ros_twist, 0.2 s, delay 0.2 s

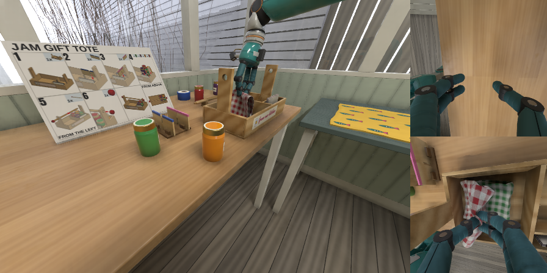R 438 -509 119, 0 26 -97, 0 -97 -26, 0, tips 0 -7 146, 12 6 147, -12 6 146. L 421 297 141, 0 0 -100, 100 0 0, 49, tips 0 34 146, 12 -33 146, -12 -32 146. Base. Head -45 30. Camera 172 -64 225, 61 -61 -50, -71 -71 0

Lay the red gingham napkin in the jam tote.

right_twist: {linear: {x: -0.001, y: -0.054, z: -0.049}, angular: {x: -0.32, y: 0.00, z: 0.00}}
right_gripper: {position: 0.000}
right_thumb: {thumb_x: 0.000, thumb_y: 0.000, thumb_z: 0.000}
right_index: {index_x: 0.000, index_y: 0.000, index_z: 0.000}
right_middle: {middle_x: 0.000, middle_y: 0.000, middle_z: 0.000}
left_twist: {linear: {x: 0.000, y: 0.000, z: 0.000}, angular: {x: 0.00, y: 0.00, z: 0.00}}
left_gripper: {position: 0.050}
left_thumb: {thumb_x: 0.000, thumb_y: 0.000, thumb_z: 0.000}
left_index: {index_x: 0.000, index_y: 0.000, index_z: 0.000}
left_middle: {middle_x: 0.000, middle_y: 0.000, middle_z: 0.000}
cmd_vel: {linear: {x: 0.000, y: 0.000}, angular: {z: 0.00}}
head: {pan: 0.00, tilt: 0.00}
